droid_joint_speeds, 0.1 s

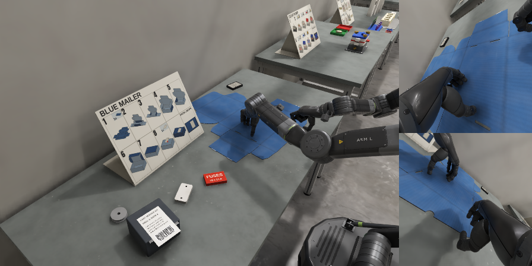R joints 35 23 -58 114 -7 -89 65, 470 -73 804, 23 -2 -97, 97 -9 23, 22, tips 16 21 106, 17 72 108, 6 44 74, -10 40 66, -22 39 60. L joints 61 11 -43 49 62 -63 -37, 640 67 797, 1 -1 -100, -57 82 -1, 66, tips 15 -6 124, 21 -87 125, 4 -87 126, -12 -88 122, -27 -88 110. Torso joints 270. Base. Camera 198 1049 1550, 48 -64 -60, -79 -61 1

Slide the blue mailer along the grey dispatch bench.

[0.03, 0.01, -0.03, -0.05, 0.05, 0.02, 0.04, 0.77, 0.000, 0.000, 0.000, 0.000, 0.000, 0.000, 0.000, 0.000, 0.000, 0.000, 0.000, 0.000, 0.000, 0.000, 0.000, 0.01, 0.01, 0.00, 0.03, 0.00, -0.02, 0.02, 0.30, 0.000, 0.000, 0.000, 0.000, 0.000, 0.000, 0.000, 0.000, 0.000, 0.000, 0.000, 0.000, 0.000, 0.000, 0.000, -0.006, 0.000, 0.000, 0.00]
